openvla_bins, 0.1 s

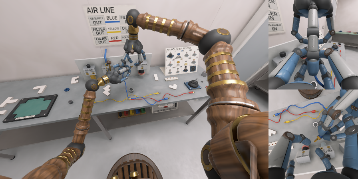R -6 -201 703, -1 69 73, -66 -55 51, 30, tips 0 -25 162, 128 0 171, 0 25 162, -128 0 170. L -50 -158 692, 75 -47 47, 48 -10 -87, 11, tips 0 13 178, 16 0 179, 0 -17 178, -15 0 178. Base. Camera 670, 0 -69 -73

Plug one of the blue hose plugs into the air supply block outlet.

128 120 118 128 128 128 44 128 128 128 130 128 126 128 128 128 126 128 126 128 128 128 128 128 128 0 128 128 128 128 128 128 128 128 128 128 128 128 128 128 128
